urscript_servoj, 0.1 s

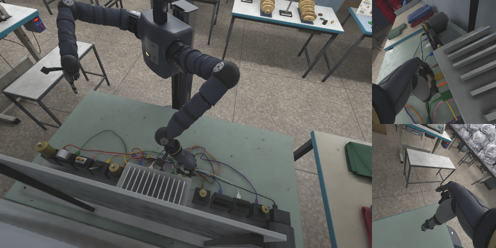R joints 110 22 -117 94 -91 103 -15, 542 -181 144, 16 -1 -99, -10 -99 0, 72, tips 15 -13 123, 15 105 124, 6 44 74, -10 40 66, -21 39 59. L joints -24 120 -9 106 -103 76 -21, 386 597 96, 21 15 -97, 58 -82 0, 0, tips 16 -38 105, 19 -53 108, 6 -44 63, -10 -43 56, -22 -42 51. Torso joints 650. Base. Camera 583 766 862, -41 -40 -82, -75 66 5
servoj([1.9230, 0.3761, -2.0385, 1.6440, -1.5832, 1.8054, -0.2635]) # right
rq_move(64) # right
set_thumb([0.015, -0.013, 0.123]) # right
set_index([0.015, 0.105, 0.124]) # right
set_middle([0.006, 0.044, 0.074]) # right
set_ring([-0.010, 0.040, 0.066]) # right
set_little([-0.021, 0.039, 0.059]) # right
servoj([-0.4248, 2.0904, -0.1503, 1.8542, -1.7960, 1.3250, -0.3641]) # left
rq_move(255) # left
set_thumb([0.016, -0.038, 0.105]) # left
set_index([0.019, -0.053, 0.108]) # left
set_middle([0.006, -0.044, 0.063]) # left
set_ring([-0.010, -0.043, 0.056]) # left
set_little([-0.022, -0.042, 0.051]) # left
set_torso([0.650])
set_base([0.000, 0.000, 0.0000])

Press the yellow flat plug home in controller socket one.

servoj([1.9185, 0.3685, -2.0392, 1.6305, -1.5836, 1.8050, -0.2698]) # right
rq_move(65) # right
servoj([-0.4432, 2.0921, -0.1310, 1.8323, -1.7953, 1.3200, -0.3787]) # left
set_thumb([0.019, -0.052, 0.098]) # left
set_index([0.022, -0.039, 0.098]) # left
set_middle([0.006, -0.045, 0.063]) # left
set_ring([-0.011, -0.043, 0.056]) # left
set_base([0.000, 0.000, 0.0005])
